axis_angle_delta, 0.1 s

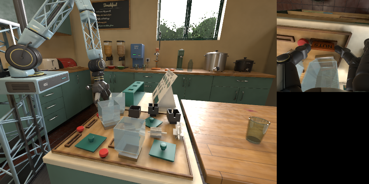R 469 24 55, 11 -14 -98, 26 96 -11, 65, tips 0 -46 176, 30 115 165, 0 43 178, -30 115 165. Base. Camera 651 -780 394, 7 96 -28, 100 -7 1

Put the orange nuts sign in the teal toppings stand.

position: 0.0 0.0 1.5; gripper: 5.0; thumb: 0.0 1.4 -0.2; index: 0.0 -0.8 0.5; middle: 0.0 -1.9 -0.4; ring: 0.0 -0.8 0.5
